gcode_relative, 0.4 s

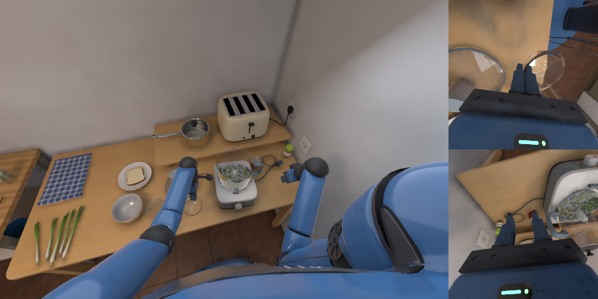R 409 -399 258, 34 0 -94, 1 100 0, 36. L 486 42 126, -23 6 -97, -94 25 23, 6. Base. Camera 103 -19 981, 59 -15 -79, -25 -97 0

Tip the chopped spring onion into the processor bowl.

T1 G91 G1 X0.1 Y0.0 Z-4.3
T2 G91 G1 X0.5 Y-0.5 Z-5.2 A0.0 B0.0 C0.0 S5.1
